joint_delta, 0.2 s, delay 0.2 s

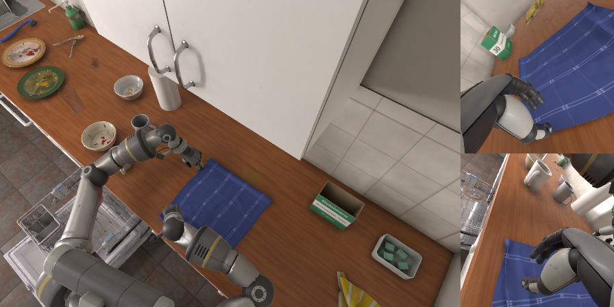R joints 128 22 -83 121 -104 66 -138, 537 106 78, 1 0 -100, 47 89 0, 28, tips 13 18 105, 20 59 106, 5 60 105, -8 34 55, -18 33 50. L joints 120 45 -73 75 111 -78 -46, 750 188 84, 1 0 -100, -24 97 0, 28, tips 12 -19 104, 20 -60 105, 5 -60 105, -8 -34 55, -18 -33 50. Torso joints 126. Camera 430 -286 1125, 39 33 -86, 63 -78 -2

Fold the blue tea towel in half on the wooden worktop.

R583489555526536552530500t500500500i500500500m500500500r500500500l501500499 L580528531561502471552499t500500500m500500500l500500500 T468
